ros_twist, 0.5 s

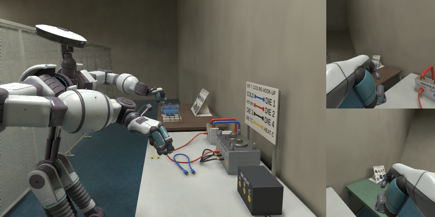R 555 -520 312, 51 -25 -83, 31 -84 44, 9, tips 24 38 134, 26 79 136, 9 54 93. L 558 525 313, 50 25 -83, -30 -84 -44, 9, tips 24 -37 133, 26 -79 135, 9 -54 93. Base. Camera 542 -1304 619, 0 98 -19, 100 -1 -3

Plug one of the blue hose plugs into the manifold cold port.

right_twist: {linear: {x: 0.000, y: 0.000, z: 0.000}, angular: {x: 0.00, y: 0.00, z: 0.00}}
right_gripper: {position: 0.009}
right_thumb: {thumb_x: 0.000, thumb_y: 0.000, thumb_z: 0.000}
right_index: {index_x: 0.000, index_y: 0.000, index_z: 0.000}
right_middle: {middle_x: 0.000, middle_y: 0.000, middle_z: 0.000}
left_twist: {linear: {x: 0.000, y: 0.000, z: 0.000}, angular: {x: 0.00, y: 0.00, z: 0.00}}
left_gripper: {position: 0.009}
left_thumb: {thumb_x: 0.000, thumb_y: 0.000, thumb_z: 0.000}
left_index: {index_x: 0.000, index_y: 0.000, index_z: 0.000}
left_middle: {middle_x: 0.000, middle_y: 0.000, middle_z: 0.000}
cmd_vel: {linear: {x: -0.006, y: -0.048}, angular: {z: 0.002}}
